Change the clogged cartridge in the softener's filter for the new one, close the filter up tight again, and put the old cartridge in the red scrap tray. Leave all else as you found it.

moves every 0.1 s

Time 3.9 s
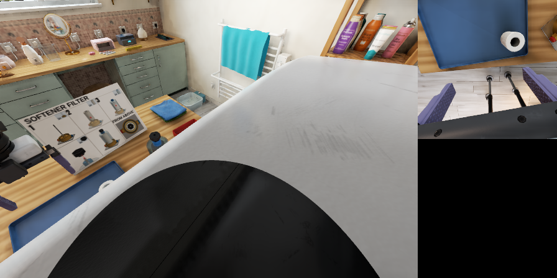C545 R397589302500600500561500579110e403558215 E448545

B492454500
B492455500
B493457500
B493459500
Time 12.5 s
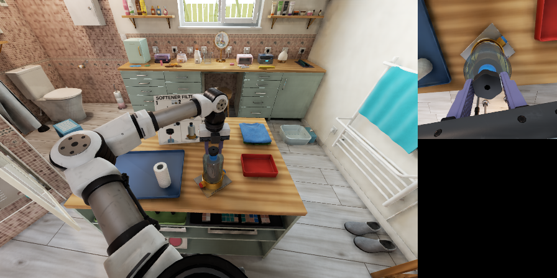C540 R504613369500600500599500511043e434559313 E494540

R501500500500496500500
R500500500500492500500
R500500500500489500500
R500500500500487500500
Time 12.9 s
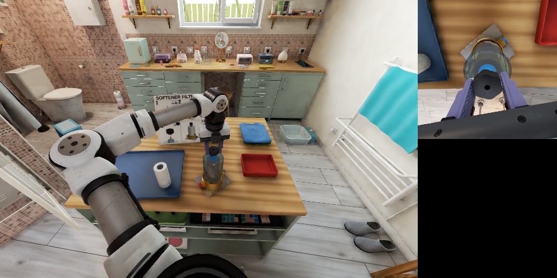C540 R504613369500600500598500520043e434558312 E494540

R500500500500486500500e501493499
R500500500500485500500
R500500500500485500500
R500500500500486500500
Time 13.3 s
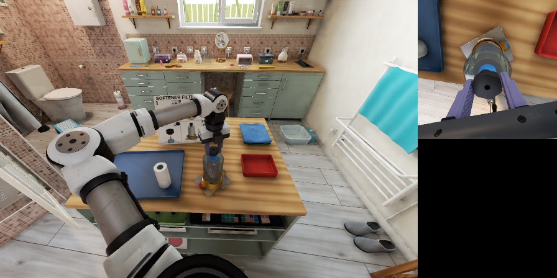C540 R504613369500600500592500539043e434557312 E494540

R500500500500488500500
R500500500500491500500
R500500500500493500500
hold
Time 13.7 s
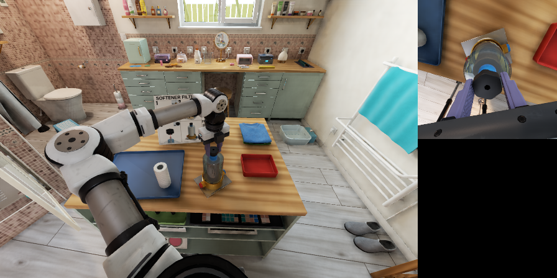C540 R504613369500600500586500552043e434556312 E494540

hold
hold
R500500500500495500500
R500500500500488500500
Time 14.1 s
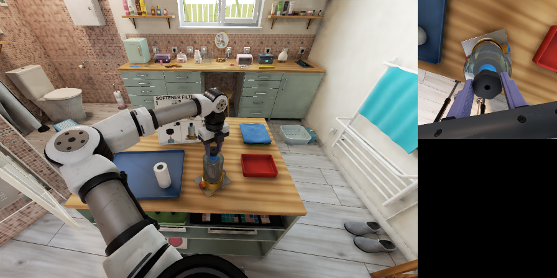C540 R504613369500600500585500553043e435555312 E494540

R500500500500477500500
R500500500500467500500
R500500500500458500500
R500500500500452500500
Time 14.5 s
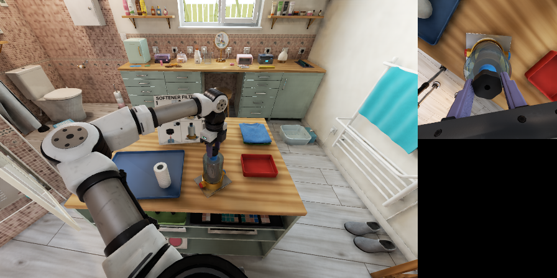C540 R504613370500600500554500584043e435552311 E494540

R500500501500449500500
R500500501500449500500e500501500
R500500501500449500500
R500500501500449500500
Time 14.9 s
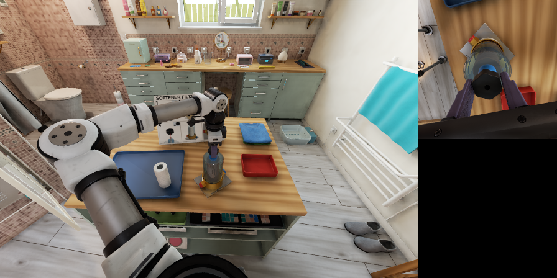C540 R504613370500600500485500599043e436550311 E494540

R500500501500448500500e499501500
R500500501500448500500e498505501
R500500501500448500500
R500500501500449500500e500502501
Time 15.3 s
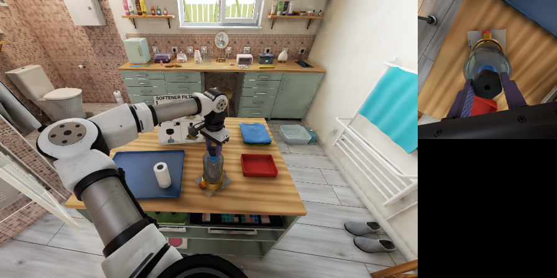C540 R504613369500600500429500571043e436550311 E494540

R500500501500449500500e499504501
R500499500500449500500
R500499500500448500500e501498500
R500499500500448500500e500503501
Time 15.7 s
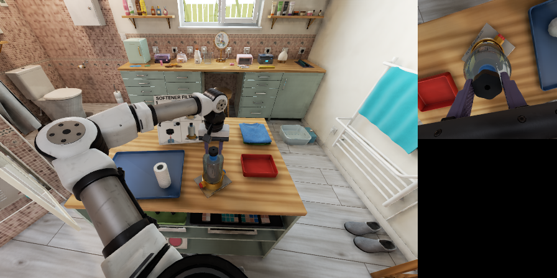C540 R504613369500600500400500497043e435550310 E494540

R500499501500448500500
R500499500500449500500e501500501
R500499500500449500500e500504501
R500499500500449500500
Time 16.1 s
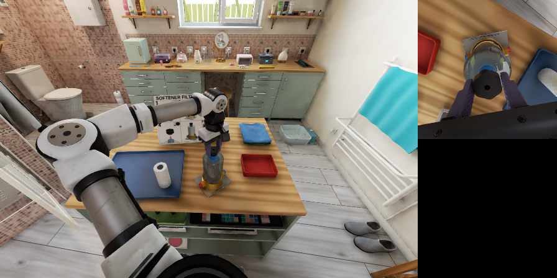C540 R504613369500600500427500432043e435551310 E494540

R500499500500448500500e502494500
R500499500500449500500e500502502
R500499500500453500500
R500499500500460500500
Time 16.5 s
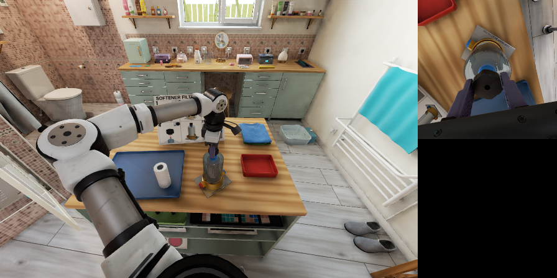C540 R504613369500600500481500402043e435550310 E494540

R500499500500471500500
R500499500500482500500e501498500
R500499500500491500500
hold
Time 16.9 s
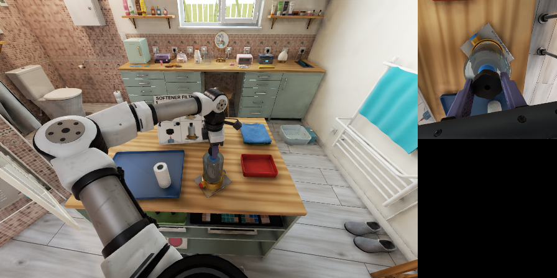C540 R504613369500600500518500402043e436549310 E494540

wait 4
R500498500
hold
hold
R500498500500500500514
R500498500500500500511
hold
hold
hold
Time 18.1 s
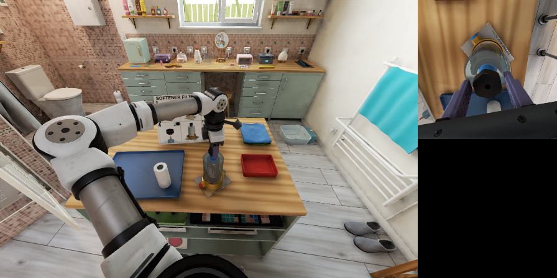C540 R504613369500600501519501402053e436548310 E494540

hold
R500501500499504500500
R500500500500511500500
R500500500500523500500
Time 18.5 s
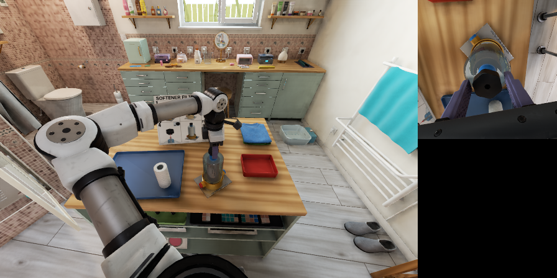C540 R504613369500600500515500401054e436549310 E494540

R500500500500537500500
R500501500500547500500
R500500500500552500500
R500500500500554500500
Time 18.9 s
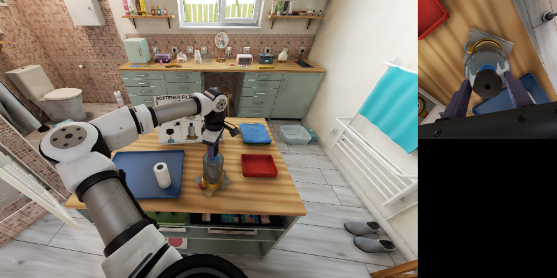C540 R504613369500600500454500411054e435553311 E494540

R500500500500555500500
R500500501500555500500
R500500500500555500500e498515503
R500501500500555500500
